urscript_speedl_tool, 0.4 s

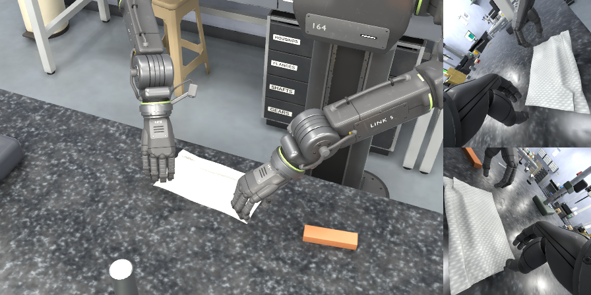R -117 798 760, -4 100 -1, 15 0 -99, 28, tips 12 19 105, 17 60 105, 3 60 105, -11 60 102, -23 61 92. L 59 793 657, 1 100 0, 98 0 20, 28, tips 13 -19 104, 18 -59 105, 3 -59 105, -11 -60 102, -23 -61 92. Camera 836, 0 70 72, 100 0 0

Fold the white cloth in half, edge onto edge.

speedl(in_tool([-0.002, 0.002, 0.007, -0.01, -0.02, -0.02]), a=5) # right
rq_move(166) # right
set_thumb([0.000, 0.000, 0.000]) # right
set_index([0.000, 0.000, 0.000]) # right
set_middle([0.000, 0.000, 0.000]) # right
set_ring([0.000, 0.000, 0.000]) # right
set_little([0.000, 0.000, 0.000]) # right
speedl(in_tool([0.015, -0.021, 0.016, 0.03, -0.09, 0.22]), a=5) # left
rq_move(168) # left
set_thumb([0.000, 0.000, 0.000]) # left
set_index([0.000, 0.000, 0.000]) # left
set_middle([0.000, 0.000, 0.000]) # left
set_ring([0.000, 0.000, 0.000]) # left
set_little([0.000, 0.000, 0.000]) # left
